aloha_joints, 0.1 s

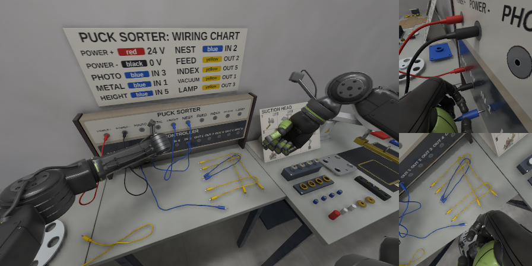R joints 121 90 -95 116 118 -89 106, 351 -298 329, -4 87 -49, 37 -44 -82, 14, tips 17 27 106, 17 67 108, 7 43 74, -10 40 66, -21 40 59. L joints 81 8 -94 68 40 -103 161, 626 100 127, 53 0 -85, 0 -100 0, 1, tips 17 -35 107, 19 -56 109, 7 -45 62, -10 -43 56, -22 -42 51. Torso joints 474. Base. Head -17 36. Camera 107 -28 608, 77 -24 -59, -29 -96 0
[1.406, 0.136, -1.635, 1.195, 0.703, -1.804, 2.801, 0.01, 0.017, -0.035, 0.107, 0.019, -0.056, 0.109, 0.007, -0.045, 0.062, -0.010, -0.043, 0.056, -0.022, -0.042, 0.051, 2.104, 1.567, -1.660, 2.033, 2.068, -1.561, 1.847, 0.14, 0.017, 0.027, 0.106, 0.017, 0.067, 0.108, 0.007, 0.043, 0.074, -0.010, 0.040, 0.066, -0.021, 0.040, 0.059, 0.474, 0.000, 0.000, 0.000, -0.297, 0.627]

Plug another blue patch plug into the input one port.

[1.408, 0.101, -1.623, 1.133, 0.710, -1.821, 2.804, 0.00, 0.018, -0.044, 0.102, 0.021, -0.045, 0.102, 0.007, -0.045, 0.062, -0.010, -0.043, 0.056, -0.022, -0.042, 0.051, 2.103, 1.566, -1.660, 2.031, 2.068, -1.561, 1.846, 0.14, 0.017, 0.026, 0.106, 0.017, 0.067, 0.108, 0.007, 0.044, 0.073, -0.010, 0.040, 0.065, -0.021, 0.040, 0.059, 0.474, 0.000, 0.000, 0.000, -0.297, 0.627]
